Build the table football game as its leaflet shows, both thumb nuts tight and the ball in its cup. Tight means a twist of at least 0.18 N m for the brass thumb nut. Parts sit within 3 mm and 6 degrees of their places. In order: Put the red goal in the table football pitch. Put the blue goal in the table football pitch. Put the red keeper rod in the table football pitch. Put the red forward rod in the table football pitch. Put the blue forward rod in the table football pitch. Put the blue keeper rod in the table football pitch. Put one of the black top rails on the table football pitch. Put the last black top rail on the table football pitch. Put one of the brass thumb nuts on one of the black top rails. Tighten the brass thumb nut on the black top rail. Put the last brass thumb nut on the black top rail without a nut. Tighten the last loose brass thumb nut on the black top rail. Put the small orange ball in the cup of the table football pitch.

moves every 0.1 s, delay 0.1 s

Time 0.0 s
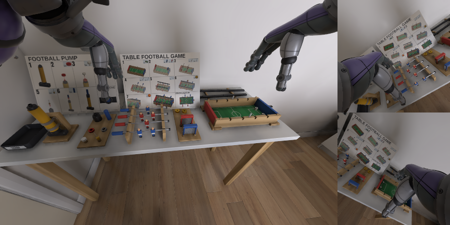C541 R564531321500600500493500600096t515488623i521606624m504606625r487607622e611536273 L465535318500600500507500400096t515512623i521394624m504394625r487393622e404524277 E496541

hold
R500497500e502495498 L500497500e504502502
R500489499e503485495 L500489499e507501505
R500480499e504476493 L500481499e507492503
R500475499501500500500e503472494 L500475500501500500500e504482499
R500475500e501473496 L500475500e503477498
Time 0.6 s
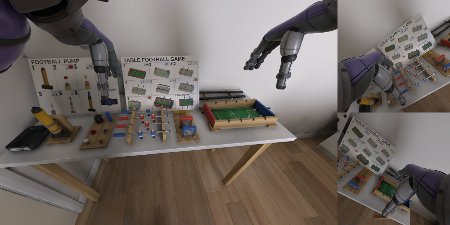C541 R564530322500600500493500600096t515488623i521606624m504606625r487607622e612535273 L465534319500600500507500400096t515512623i521394624m504394625r487393622e406529280 E496541

R500477501e501475496 L500478500e502479498
R500484501e502480495 L500485501499500500500e501484498
R500493501499500500500e502488496
Re501496498
R500501500
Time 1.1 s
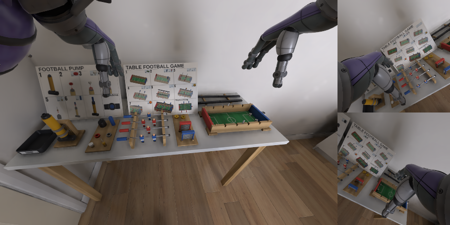C541 R563530324500600500493500600096t515488623i521606624m504606625r487607622e613533272 L465534321500600500507500400096t515512623i521394624m504394625r487393622e407528281 E496541

hold
hold
hold
B500499500
B500497501
B501494502
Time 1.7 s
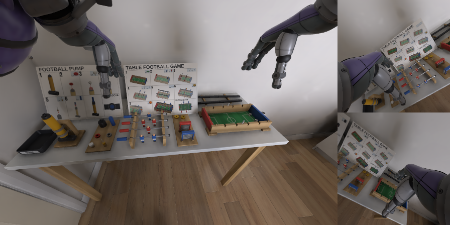C541 R563531324500600500493500600096t515488623i521606624m504606625r487607622e613533272 L465535321500600500507500400096t515512623i521394624m504394625r487393622e406528280 E496541

B502491503
B502488504
B502486505
B502483505
B503481506
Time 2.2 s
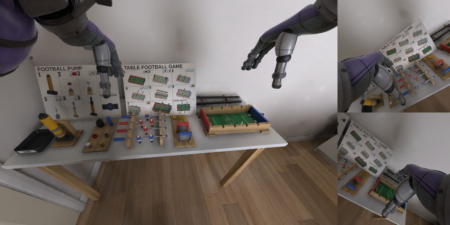C541 R563531324500600500493500600096t515488623i521606624m504606625r487607622e612533272 L465535321500600500507500400096t515512623i521394624m504394625r487393622e406528280 E496541

B503479507
B503477508
B504474508
R501500500 B504472508
B504470509
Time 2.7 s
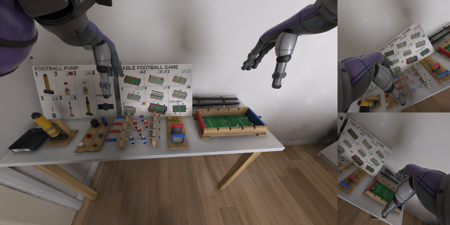C541 R563531324500600500493500600096t515488623i521606624m504606625r487607622e612533272 L465535321500600500507500400096t515512623i521394624m504394625r487393622e405528281 E496541

B505468510
B505467511
B505466511
B505465512
B506463512
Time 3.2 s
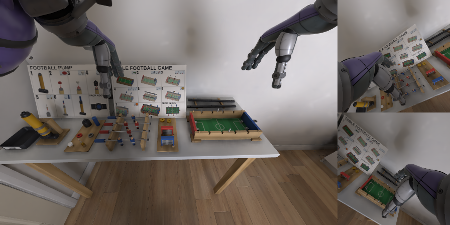C541 R563531324500600500493500600096t515488623i521606624m504606625r487607622e611533271 L465535321500600500507500400096t515512623i521394624m504394625r487393622e405528280 E496541

B506461512
B506460513
B506459513
B506459513
B507459513
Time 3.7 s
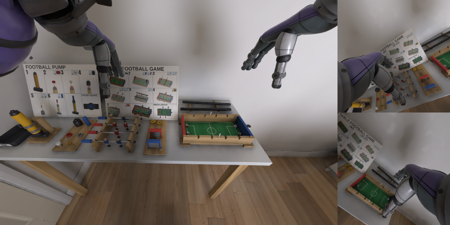C541 R563531324500600500493500600096t515488623i521606624m504606625r487607622e611533271 L465535321500600500507500400096t515512623i521394624m504394625r487393622e405528280 E496541

B507459513
B506458514
B506459513
B506459513
B506459513
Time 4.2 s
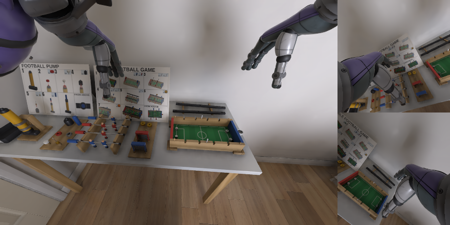C541 R563531324500600500493500600096t515488623i521606624m504606625r487607622e611533271 L465535321500600500507500400096t515512623i521394624m504394625r487393622e404528281 E496541

B506460513
B506461513
B506462512
B506462512
B506464512
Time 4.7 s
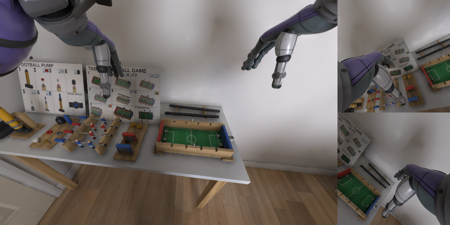C541 R564531324500600500493500600096t515488623i521606624m504606625r487607622e611533271 L465535321500600500507500400096t515512623i521394624m504394625r487393622e405528281 E496541

B505466511
B505467510
B505469510
B504471510
B504472509
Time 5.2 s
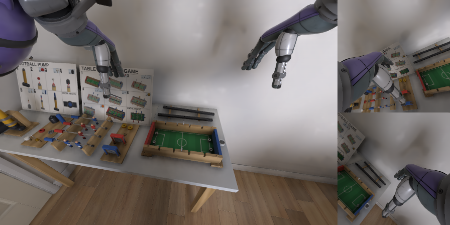C541 R563531324500600500493500600096t515488623i521606624m504606625r487607622e611533271 L465535321500600500507500400096t515512623i521394624m504394625r487393622e405528281 E496541

B504475508
B503477507
B503480506
B503482506
B502485505
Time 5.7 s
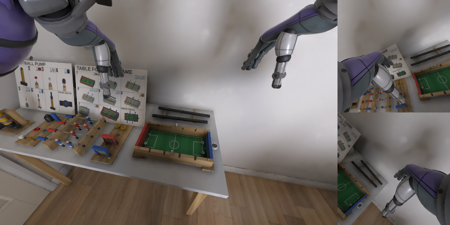C541 R563531324500600500493500600096t515488623i521606624m504606625r487607622e612533272 L465535321500600500507500400096t515512623i521394624m504394625r487393622e405528280 E496541

B501487504
B501489503
B501492503
B501495502
hold
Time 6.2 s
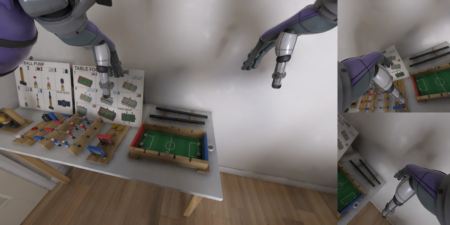C541 R563531324500600500493500600096t515488623i521606624m504606625r487607622e612533272 L465535321500600500507500400096t515512623i521394624m504394625r487393622e406528280 E496541

hold
hold
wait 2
E504502
E523513
E549528
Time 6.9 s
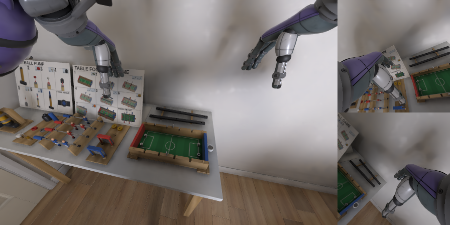C541 R564531324500600500493500600096t515488623i521606624m504606625r487607622e613533272 L465535321500600500507500400096t515512623i521394624m504394625r487393622e406528281 E496541

E570541
E571541
E549529
hold
hold
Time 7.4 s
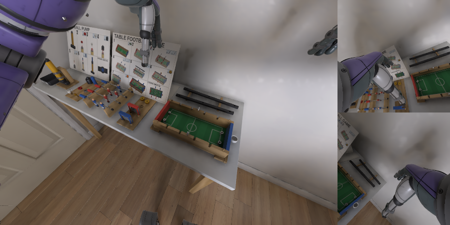C551 R588527304500600500522500598096t515488623i521606624m504606625r487607622e621529240 L493531329500600500478500402096t515512623i521394624m504394625r487393622e425525307 E512550

hold
hold
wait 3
Li499500500m500507500r500502500
Li497500500m500533494r500520501
Li495500500m501556473r501552487
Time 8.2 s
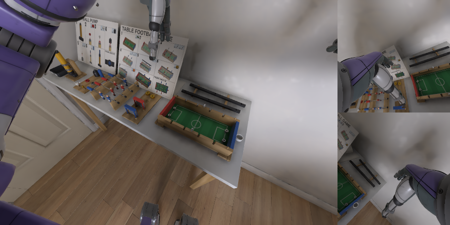C552 R591527301500600500525500597096t515488623i521606624m504606625r487607622e621529237 L497531330500600500475500403096t515512623i521394624m504398625r487395622e428524310 E514552

Li495500500m502552457r502563458
Lm502529460r502543447
Lm501509477r502515460
Lm501502491r501502485
Lm500500495r500500494
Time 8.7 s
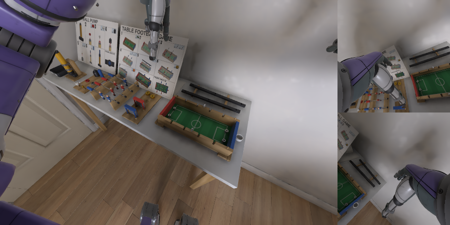C552 R591527301500600500525500597096t515488623i521606624m504606625r487607622e621529237 L497531330500600500475500403072t515512623i515395624m506457579r490460570e428524310 E514552

Lm500500496r500500497
hold
R502503498
R508513494500502500500e506499479
R515525489500505500500e510502462
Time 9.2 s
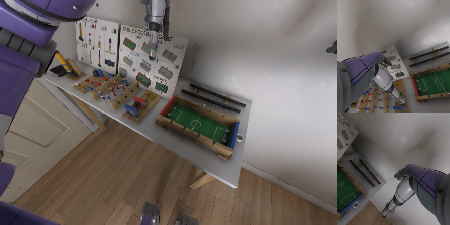C552 R591528301500600500525500597096t515488623i521606624m504606625r487607622e621529236 L497531330500600500475500403072t515512623i515395624m506457574r490460566e428524310 E514552

R522536484500507500500e510505450
R526543482500507500500
R529546480500508500500
R530545479500508501500
R529543478500508501500
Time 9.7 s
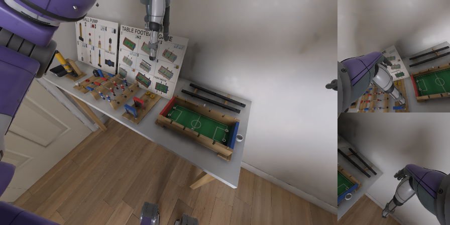C552 R604548292500600500538500593096t515488623i521606624m504606625r487607622e625530210 L497531330500600500475500403072t515512623i515395624m506457574r490460566e428524310 E514552

R527542478500508500500
R525540479500507500500
R521535482501506500500
R515525486501504500500
R510516491500503500500
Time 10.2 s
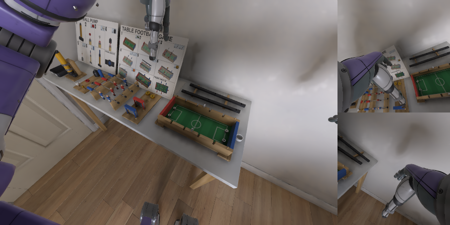C552 R617569282500600500549500587096t515488623i521606624m504606625r487607622e620518187 L497531330500600500475500403072t515512623i515395624m506457574r490460566e428524310 E514552

R505508496
hold
hold
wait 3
R498500501501501502500
R494501503501501505500
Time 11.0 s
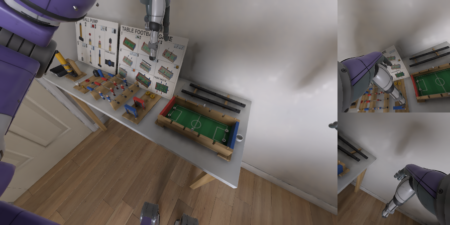C552 R618572280500600500550500587096t515488623i521606624m504606625r487607622e619516184 L497531330500600500475500403072t515512623i515395624m506457574r490460566e428524310 E514552

R488503506502502509500
R483504509504503514500
R477503512505504519500
R473501515505506523500
R469499517505508528500
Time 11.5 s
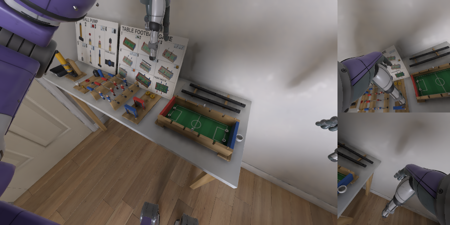C552 R611573284480598505553506584096t515488623i521606624m504606625r487607622e620517186 L497531330500600500475500403072t515512623i515395624m506457574r490460566e428524310 E514552

R467496520506510532500e503502510
R465491522506512536500
R466486525506515540500
R471480528505518544500
R478477530503520547500
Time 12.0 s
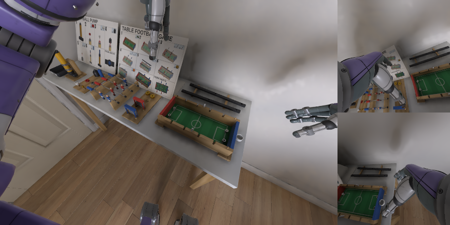C552 R591568296431568524558533575096t515488623i521606624m504606625r487607622e622521191 L497531330500600500475500403072t515512623i515395624m506457574r490460566e428524310 E514552

R486472533502523551500
R497470534500526553500
R509470535498528556500
R521472534497530559500
R532474533495531564500
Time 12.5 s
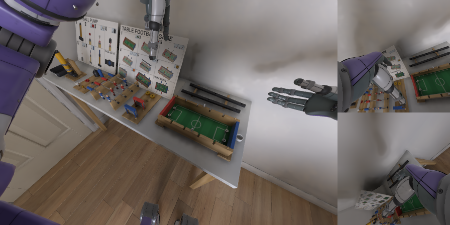C552 R586550314421492560533577554096t515488623i521606624m504606625r487607622e623528198 L497531330500600500475500403072t515512623i515395624m506457574r490460566e428524310 E514552

R540478530493531568500
R545485526492530572500
R548495521492530576500
R545508516492528576500
R538519511492527575500e500511513
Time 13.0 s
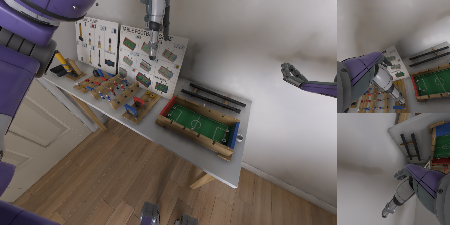C552 R611539331513453587452574547096t515488623i521606624m504606625r487607622e624535204 L497531330500600500475500403072t515512623i515395624m506457574r490460566e428524310 E514552

R529528506491526574500
R521536502491526574500
R514539498491527570500
R508536493491528563500e499506511
R505531488491529555500e500501508
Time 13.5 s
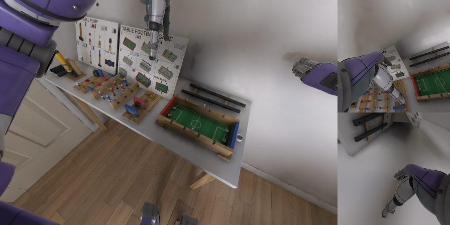C552 R628558332569532564434493575096t515488623i521606624m504606625r487607622e624541210 L497531330500600500475500403072t515512623i515395624m506457574r490460566e428524310 E514552

R504525484491531549500e500499507
R503519482491530541500e500499506
R502513481492529535500e500498505
R500511481492527530500e500499505
R499507481492525527500e500498504
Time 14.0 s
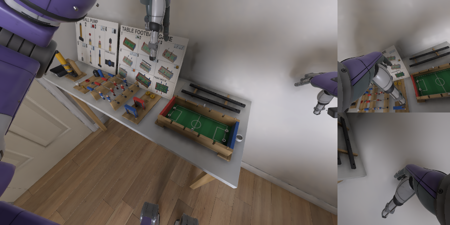C552 R629573322539589523500475597096t515488623i521606624m504606625r487607622e624541214 L497531330500600500475500403072t515512623i515395624m506457574r490460566e428525310 E514552

R497506482493522522500e500498504
R496504485494519517500e500498503
R496503488494516514500e501497502
R497501491495512511500e500499503
R498501493497507507500e500500501
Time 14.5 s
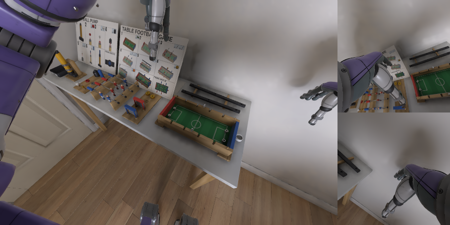C552 R626576313507600503544494590096t515488623i521606624m504606625r487607622e624540215 L497531330500600500475500403072t515512623i515395624m506457574r490460566e428524310 E514552

R498501496498504503500e500499500
R499501498499502501500
hold
hold
hold
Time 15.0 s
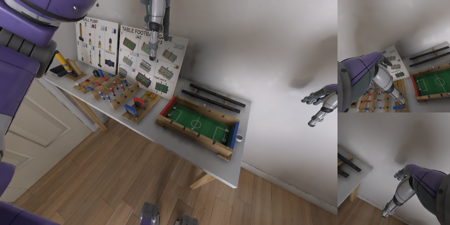C552 R625577311500600500551500586096t515488623i521606624m504606625r487607622e624539216 L497531330500600500475500403072t515512623i515395624m506457574r490460566e428525310 E514552

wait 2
L493512504500502500500t500496501i500503501e485501494
L485526508500504500500t500497501i500508502e467502486
L476538511500505500500t500493501i500509501e453506478
L473545511500506499500t500490501i500510501e455515475
R500500500 L472549512500507499500t500487500i500505500e458524473
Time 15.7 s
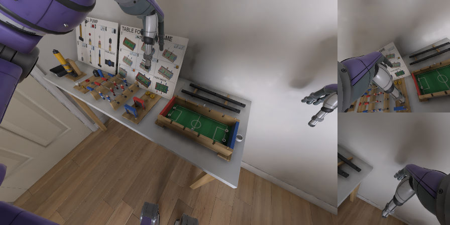C552 R625577311500600500551500586096t515488623i521606624m504606625r487607622e624539216 L491540333500600500471500404064t515509624i515402625m506457574r490460566e417526305 E514552

L473550513500507500500t500489500i500507500e464523473
L474547515500507500500t500490500i500510500
L475548516500506500500t500496500i500506500
L475547516500506500500t501481499i501519499m500500498r500500498
L474548515500506500500t500498500i500503500m500499500r500500499
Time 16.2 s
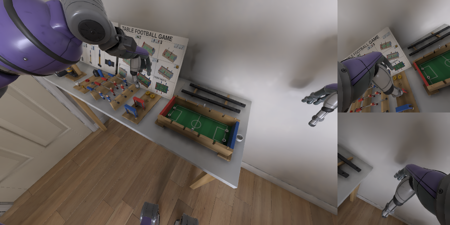C552 R625576311500600500551500586096t515488623i521606624m504606625r487607622e624539216 L478565340500600500459500409042t515492625i515414625m506457574r490460566e399536292 E514552

L476545514501506500500t500495500i500506500
L480540511501505500500t499496500i499504500m500500501r500500501
L487531507500504499500t500491500i500505500
L493522504t500491500i500505500
L498511501t500496500i500505500
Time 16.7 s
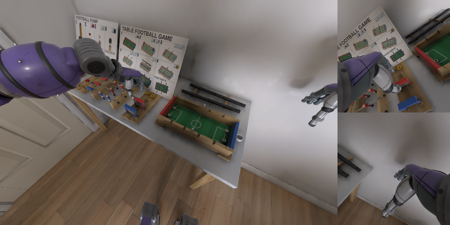C552 R625576311500600500551500586096t515488623i521606624m504606625r487607622e624539216 L466587346500600500450500413025t515481625i515426625m506456574r490460566e392541283 E514552

L500504500t500494499i500508499
Lt501481495i502520495m500500497r500500497
Lt500497499i500503499m500500501r500499500
L500501500t499505501i499495501m500500501r500500501
L499508500
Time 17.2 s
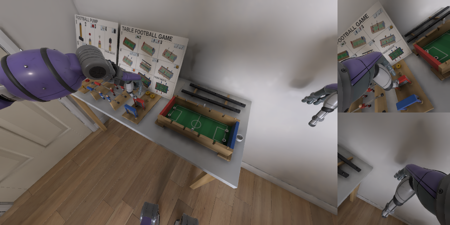C552 R625576311500600500551500586096t515488623i521606624m504606625r487607622e624539216 L466590347500600500450500413001t516465622i516441623m506457572r490460564e392542283 E514552

L498515500500499501500t500506501
L498516500
L499513499
L500508499
hold
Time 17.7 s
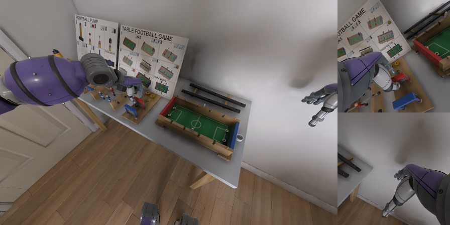C552 R625576311500600500551500586096t515488623i521606624m504606625r487607622e624539216 L465596347500600500451500413017t515476624i515431625m506457574r490460566e392543282 E514552

hold
Lt500498500i500502500
Lt500496500i500504500
Lt500496500i500504500
Lt500496500i500504500
Lt500497500i500504500
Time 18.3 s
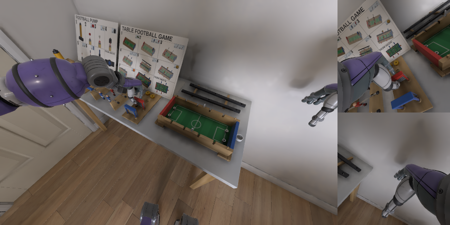C552 R625576311500600500551500586096t515488623i521606624m504606625r487607622e624539216 L465597347499600500451500413012t515472624i515434625m506457574r490460566e392544282 E514552

Lt500497500i500504500
Lt499497500i500505500
Lt500497500i501505500
Lt500497500i501505500
Lt500499500i500501500
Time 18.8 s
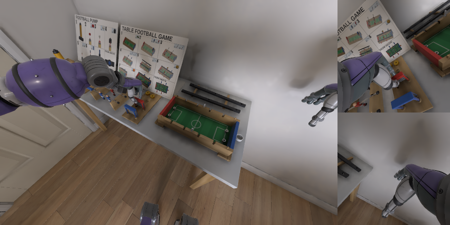C552 R625576311500600500551500586096t515488623i521606624m504606625r487607622e624539216 L465597347499600500451500413005t515468624i516440626m506457574r490460566e392544282 E514552

Lt500497499i500504499m500500499r500500499
Lt501492498i501508497m500500497r500500497
Lt501489497i502511496
Lm500500497r500500497
L500499500t501489497i502510497m500500497r500500497
L500496499m500500497r500500497
L500493499m500500497r500500497
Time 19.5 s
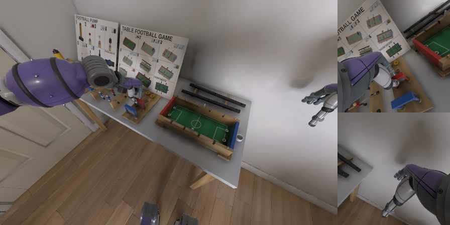C552 R625576311500600500551500586096t515488623i521606624m504606625r487607622e624539216 L465597347499600500451500413003t515467624i516442625m506456570r490460562e392544282 E514552

L500489499m500500497r500500497e498492500
L500486500
L501486500i501511496m500500497r500499497
L501489500
L501492500m500500497
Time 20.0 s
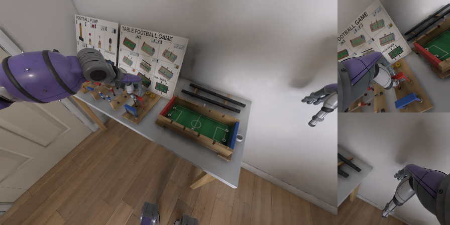C552 R625577311500600500551500586096t515488623i521606624m504606625r487607622e624539216 L465591346499600500451500413003t515467624i516442625m506456566r490460558e391541282 E514552

L500497500m500499498r500499499
hold
hold
Lm500500499r500499499
L500498500
L501485500
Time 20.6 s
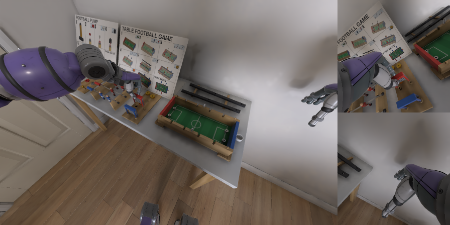C552 R625577311500600500551500586096t515488623i521606624m504606625r487607622e624539216 L466589346499600500451500413003t515467624i516442625m507455563r490458556e391541283 E514552

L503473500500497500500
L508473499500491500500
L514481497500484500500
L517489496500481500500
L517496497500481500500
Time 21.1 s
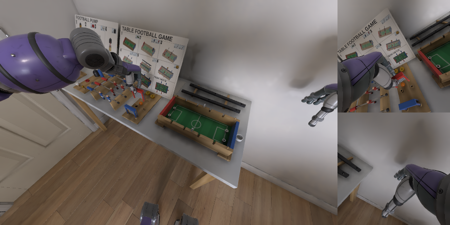C552 R625577311500600500551500586096t515488623i521606624m504606625r487607622e624539216 L469579346500600500462500408003t515467624i516442625m507455563r490457555e394539286 E514552

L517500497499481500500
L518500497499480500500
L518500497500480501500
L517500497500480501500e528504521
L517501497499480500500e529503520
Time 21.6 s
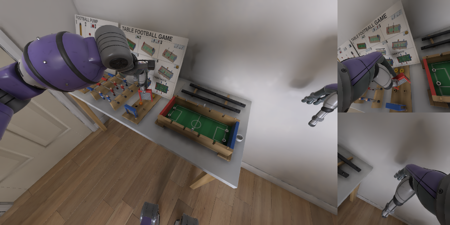C552 R625577311500600500551500586096t515488623i521606624m504606625r487607622e624539216 L478578344500600499497499400000t515462623i517447623m507455563r490457555e405543296 E514552

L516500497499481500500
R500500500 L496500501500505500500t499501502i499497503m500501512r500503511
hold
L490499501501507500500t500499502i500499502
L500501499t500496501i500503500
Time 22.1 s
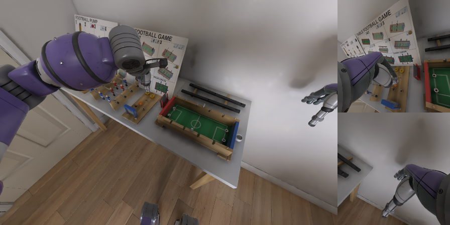C552 R625577311500600500551500586096t515488623i521606624m504606625r487607622e624539216 L480578344500600499508499400000t515461624i516446626m507457571r490460563e410544299 E514552

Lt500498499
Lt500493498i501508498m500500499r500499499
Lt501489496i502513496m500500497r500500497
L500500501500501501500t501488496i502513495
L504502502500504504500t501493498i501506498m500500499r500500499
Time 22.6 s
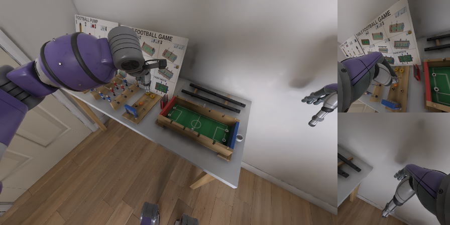C552 R625576311500600500551500586096t515488623i521606624m504606625r487607622e624539216 L480578343500600499507499400000t515459625i517449625m507456573r490460565e410544299 E514552

L508505504500507507500t501498499i500499500m500500502r500500502
L512508506500510509500t500506500i498487502
L514509507500513511500t500499500i499496501
L516510507501514512500t500503499i498489501
L516511506502513512500t501500500i500497500
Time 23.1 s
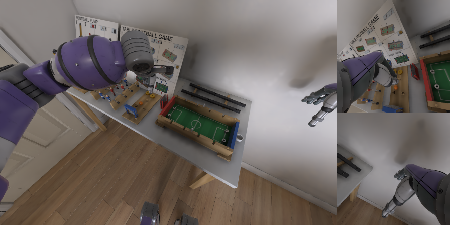C552 R625576311500600500551500586096t515488623i521606624m504606625r487607622e624539216 L484581346487599500493499400000t515463625i516446626m507456574r490460566e415544303 E514552

L516512505502513511500t500506500i499491500
L516511505503513511500t501500500i500498499
L515511505504514512500t500505500i499493499
L515512504504513511500t500499500i500499500
L513513504504512510500t500505500i499494500e514500505
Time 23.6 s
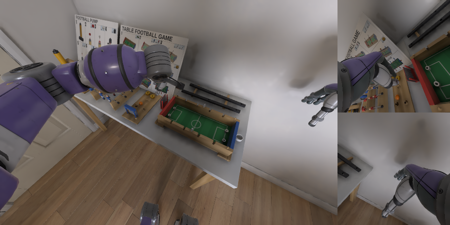C552 R625576311500600500551500586096t515488623i521606624m504606625r487607622e624539216 L492587349467594510469499405001t515465625i516442626m507456574r490460566e425546307 E514552

L512513504503510508500t500502500i500497500e511500504
L508513503503507505500t500508500i499492500
L504512502502504502500t500512500i500488500
L502507500t500516500i500484500
L501503500t500518500i500482500
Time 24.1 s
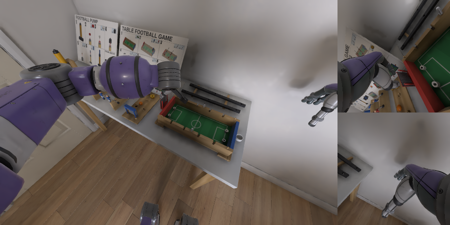C552 R625577311500600500551500586096t515488623i521606624m504606625r487607622e624539216 L496593351458588521455500411014t515474625i515433626m507456574r490460566e430547309 E514552

L500500500500500500500t500518500i500482500
Lt500514500i500487500
hold
hold
L500501500
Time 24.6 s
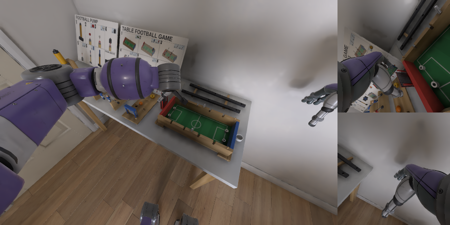C552 R625577311500600500551500586096t515488623i521606624m504606625r487607622e624539216 L496594351458588521455500411049t515497625i515409626m507456574r490460566e431547309 E514552

L500503500
L500505500
L500505501
L501505501
L501505500
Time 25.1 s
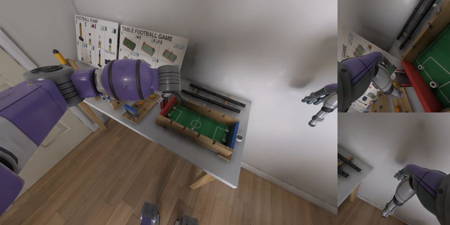C552 R625577311500600500551500586096t515488623i521606624m504606625r487607622e624539216 L496596351458588521455500411051t515498625i515409626m507456574r490460566e431548309 E514552

L500505500499499500500
L500505501
L500506500
L500506500
L500506500
